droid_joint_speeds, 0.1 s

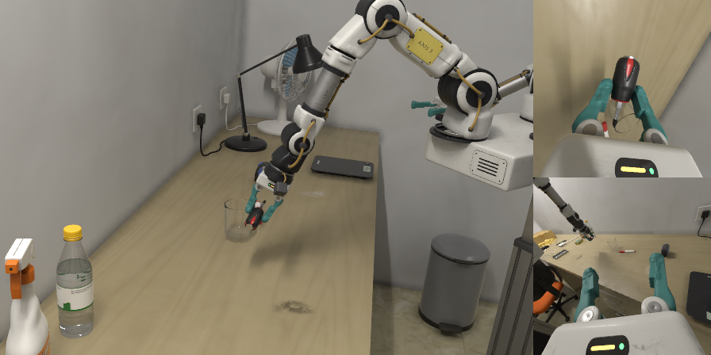R joints 76 77 57 118 28 48 43, 413 -109 301, 21 98 -7, 98 -21 2, 72. L joints 66 50 1 108 6 -1 -117, 257 587 146, 18 34 -92, 69 62 36, 26. Torso joints 776. Camera -746 1291 691, 76 -55 -35, -56 -83 8

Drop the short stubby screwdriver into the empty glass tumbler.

[0.00, 0.00, 0.00, 0.00, 0.00, 0.00, 0.00, 0.00, 0.19, -0.04, 0.30, -0.04, 0.28, 0.12, 0.34, 1.00, 0.000]
